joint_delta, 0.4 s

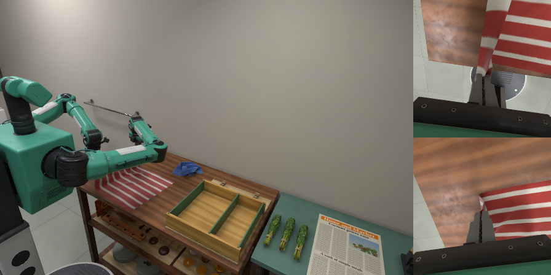R joints 80 13 -79 77 -104 84 -113, 675 39 159, 12 15 -98, -7 -98 -16, 2. L joints 101 20 -106 130 -88 84 -78, 364 67 159, 2 16 -99, -10 -98 -17, 2. Torso joints 663. Base. Camera -360 -1044 912, 80 43 -41, 50 -87 5

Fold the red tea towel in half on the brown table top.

R500498501497501499499503 L500503499501500500498498 B494410500
